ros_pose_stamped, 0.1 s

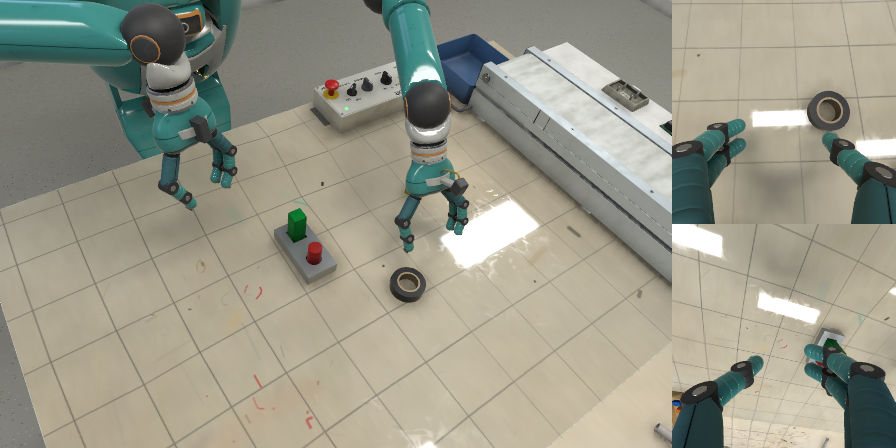R 600 -158 188, 21 7 -98, -34 94 0, 44, tips 0 -31 146, 12 30 146, -12 30 147. L 783 178 65, 45 -4 -89, -9 -100 0, 83, tips 0 51 146, 12 -50 147, -12 -50 146. Camera 1102 -325 774, -47 40 -79, 55 83 10
right_pose: {position: {x: 0.5998, y: -0.1582, z: 0.1883}, orientation: {x: -0.171, y: 0.979, z: 0.018, w: 0.108}}
right_gripper: {position: 0.0441}
right_thumb: {thumb_x: 0.0000, thumb_y: -0.0312, thumb_z: 0.1459}
right_index: {index_x: 0.0115, index_y: 0.0298, index_z: 0.1464}
right_middle: {middle_x: -0.0115, middle_y: 0.0301, middle_z: 0.1468}
left_pose: {position: {x: 0.7830, y: 0.1778, z: 0.0651}, orientation: {x: 0.972, y: -0.043, z: 0.231, w: 0.012}}
left_gripper: {position: 0.0834}
left_thumb: {thumb_x: 0.0000, thumb_y: 0.0508, thumb_z: 0.1457}
left_index: {index_x: 0.0115, index_y: -0.0496, index_z: 0.1467}
left_middle: {middle_x: -0.0115, middle_y: -0.0498, middle_z: 0.1464}

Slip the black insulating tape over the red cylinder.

right_pose: {position: {x: 0.5791, y: -0.1853, z: 0.1903}, orientation: {x: -0.171, y: 0.979, z: 0.018, w: 0.105}}
right_gripper: {position: 0.0442}
right_thumb: {thumb_x: 0.0000, thumb_y: -0.0313, thumb_z: 0.1459}
right_index: {index_x: 0.0115, index_y: 0.0299, index_z: 0.1464}
right_middle: {middle_x: -0.0115, middle_y: 0.0300, middle_z: 0.1460}
left_pose: {position: {x: 0.7829, y: 0.1776, z: 0.0653}, orientation: {x: 0.972, y: -0.042, z: 0.231, w: 0.013}}
left_gripper: {position: 0.0839}
left_thumb: {thumb_x: 0.0000, thumb_y: 0.0510, thumb_z: 0.1456}
left_index: {index_x: 0.0115, index_y: -0.0499, index_z: 0.1467}
left_middle: {middle_x: -0.0115, middle_y: -0.0494, middle_z: 0.1463}
